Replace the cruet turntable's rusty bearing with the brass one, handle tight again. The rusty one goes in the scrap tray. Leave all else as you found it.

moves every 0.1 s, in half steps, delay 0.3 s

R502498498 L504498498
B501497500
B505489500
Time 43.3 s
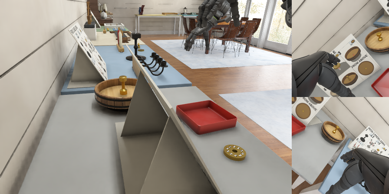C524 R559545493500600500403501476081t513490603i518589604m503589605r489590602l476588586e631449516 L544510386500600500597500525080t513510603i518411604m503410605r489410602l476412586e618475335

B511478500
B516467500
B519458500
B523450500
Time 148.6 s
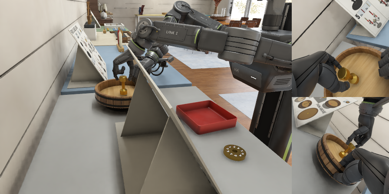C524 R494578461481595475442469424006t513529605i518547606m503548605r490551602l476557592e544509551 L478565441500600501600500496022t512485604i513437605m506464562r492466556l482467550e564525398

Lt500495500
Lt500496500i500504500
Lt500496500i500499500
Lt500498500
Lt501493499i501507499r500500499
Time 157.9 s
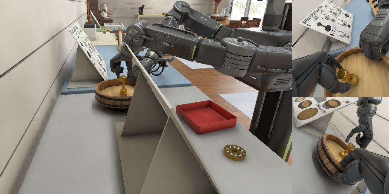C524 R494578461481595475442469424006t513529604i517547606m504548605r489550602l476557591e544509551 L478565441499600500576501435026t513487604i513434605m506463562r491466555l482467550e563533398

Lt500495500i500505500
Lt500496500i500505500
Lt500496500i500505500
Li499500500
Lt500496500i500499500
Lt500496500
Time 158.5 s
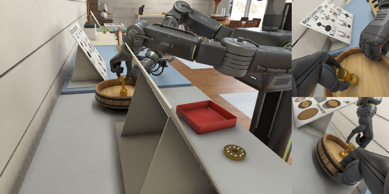C524 R494578461481595475442469424006t513529604i517547606m504548605r489550602l476557591e544509551 L478565441499600500576501435018t513482604i513439605m506463562r491466555l482467550e563533398

Lt500493498i501510498
Lt502480493i503524493m500500498r500500498l501500498
Lt504468486i506534485m500500497
Lt504467485i506534484r500500497
Lt504466484i506534484m500500497l500500498
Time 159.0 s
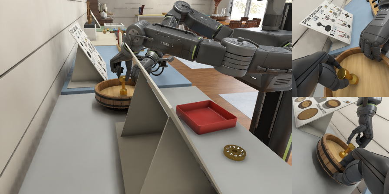C524 R494578461481595475442469424006t513529604i517547606m504548605r489550602l476557591e544509551 L478565441499600500576501435013t513478604i512441605m506463561r491466554l482467549e563533398

Rr500497499l500498500 Lr500500498
Lm500500497r500500498l500500498
L504498502500494498500r500500498
L504498502500484498500
L504498502500476500500m500500498r500499498l500499498
L502498502500470500500
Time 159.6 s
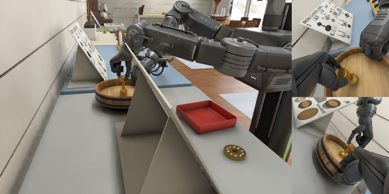C524 R494578461481595475442469424006t513529604i517547606m504548605r489550602l476557592e544509551 L478565441500600501577501436012t513477604i513442605m506463556r491466551l482467546e563533398

L502498500500468500500
L502498500500468500500t507467484i505534483m500499498r500499498l500499499
L502498500500468500500
L502498500500468500500e504482500
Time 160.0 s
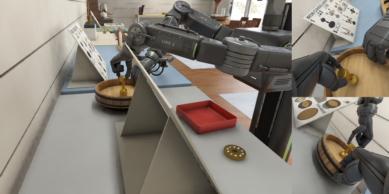C524 R494578461481595475442469424006t513529604i517547606m504548605r489550602l476557592e544509551 L478565441500600501585500447012t510477604i514442605m506463554r491466549l482466544e563532397

L502498498500476500500t510466484i505533484r500499499l500500499
L502498498500484500500
Lt513465483
hold
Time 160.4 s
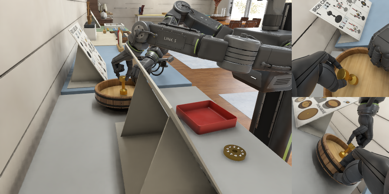C524 R494578461481595475442469424006t513529604i517547606m504548605r489550603l476557592e544509551 L478565442500600501593500462012t507477604i514443605m506462553r491465547l482465543e564529396

Lt514466484
hold
L502498498500496500500t515465483
L502498496500488500500
L502498496498478500500
L502498496498470500500
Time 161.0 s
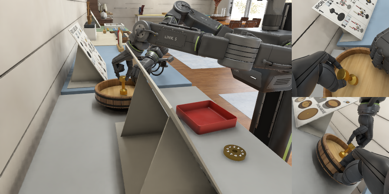C524 R494578462481595475442469424006t513529604i517547606m504548605r489550603l476557592e544509551 L478565442500600501594500465012t507477604i514443605m506462553r492464547l482465542e564529396

L502498498498468500500t516465483i505532485
L504498502500468500500
L504498506500468500500
L504498508500468500500
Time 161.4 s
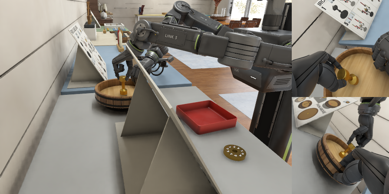C524 R494578461481595475442469424006t513529604i517546606m504548605r489550603l476557592e544509551 L477565441500600500597500476012t509477604i513443605m506462553r492464547l482465542e564527396

L504500508500470500500
Rr501496499l501498500
Li506529486
L502498512500496500500
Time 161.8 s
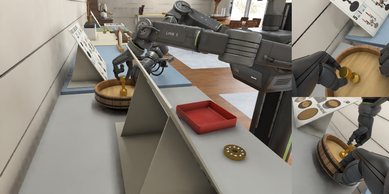C524 R494578461481595476442469424006t513529604i517546606m504548605r489549602l476556592e544509551 L478565440500600500600500494009t512475604i512445605m506462553r492464547l482465542e564526397

hold
hold
L502498514500492500500
L504498514500482500500
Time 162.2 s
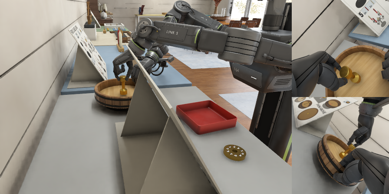C524 R495578461481595476442469424006t513528604i517546606m504548605r489549603l477555592e544509551 L478565439500600500600500501008t513474603i513446604m506462553r492464547l482465542e564525398

L504498514500474500500
L504498514500470500500
L504498514500470500500t511470484
L502496516500470500500t503473486i506528485e492488532
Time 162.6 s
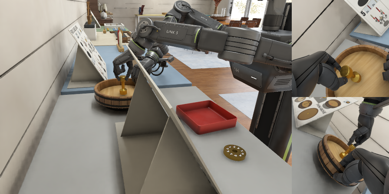C524 R495578461481595476442469424006t513528604i517546606m504548605r490548602l477555592e544509551 L478565439500600500600500509006t513473603i513446604m506462553r492464547l482465542e564525399

Rt500517494i500488495m500497498r500497498 L502494518500470500500t502474486i506528485
L502494512500470500500t501479489i505522488
L502494510500478500500
Lt498505504i499494503m499501510r500502509l501502508
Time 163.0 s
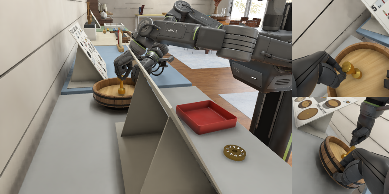C524 R494578461481595476442469425006t514529604i517547606m504547605r490547602l477555592e544509551 L478565440500600500597500525000t515463600i514456601m506462553r492464547l482465542e563523402

Lt498503504i499497503
Lt499502503
Lt500503501i500501501
Li500504500
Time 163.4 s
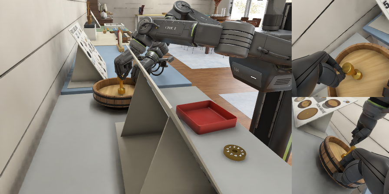C524 R494578461481595476442469425006t514529604i519547606m504547605r489547601l477554592e544509551 L478565440500600500593500536000t513465602i514454604m505464558r492466552l482467547e563522405

L502500504t500507500i499494500
L504502500t500511500i499487499
L504502498t500515500i499479498
Rt498516494i498486495m500498499r501499499 L504500496t500518500i500476498
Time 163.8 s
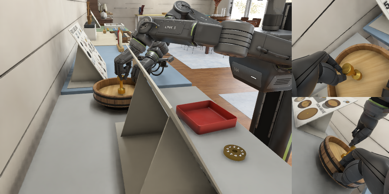C524 R494578462481595475442469425006t514529604i519547606m504547605r489547601l477554592e544509551 L478564441500600500593500536000t513468604i513454606m505463562r492466556l482467550e563522405

Lt500518500i500482500
Lt500515500i500489501
L504498498i500496501
Rr499500500
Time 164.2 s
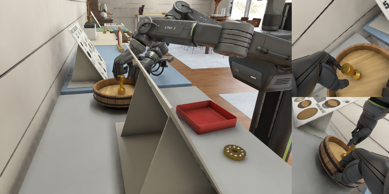C524 R494578462481595475442469425006t514529604i519547606m504547605r490548601l477554592e544509551 L478565440500600500593500536031t513489605i513427604m505463563r492466556l482467550e563522404

hold
hold
hold
Lt500501500i501498500m500500503
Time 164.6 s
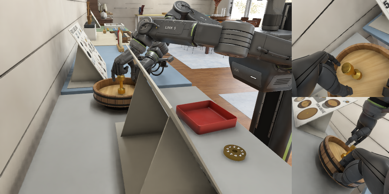C524 R494578462481595475442469425006t514529604i519547606m504547605r489548601l477554592e544509551 L478565440500600500593500536042t513498604i513423605m505463563r492466556l482467550e563522404

Lt500505500i503494500m499496518
Lt500509499i505490499m499480535
Lt500511499i506490499m501454537
Li502494499m503455523
Rt497517494i498486494r501499500 Li502498500m500467506
